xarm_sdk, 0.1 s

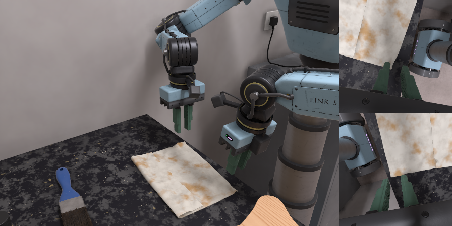R 384 -145 943, 0 5 -100, 100 -8 0, 22. L 396 65 946, 0 -21 -98, -100 2 0, 21. Camera 855 443 1379, -52 -72 -46, -81 59 0
right.set_servo_cartesian([383.7, -145.2, 943.5, -179.8, -2.7, 85.1])
right.set_gripper_position(167)
left.set_servo_cartesian([396.0, 65.4, 946.2, 180.0, -11.9, -90.9])
left.set_gripper_position(164)

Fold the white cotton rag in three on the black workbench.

right.set_servo_cartesian([384.1, -144.6, 942.7, -179.7, -2.8, 85.1])
left.set_servo_cartesian([396.0, 65.2, 945.9, 179.6, -11.7, -90.9])
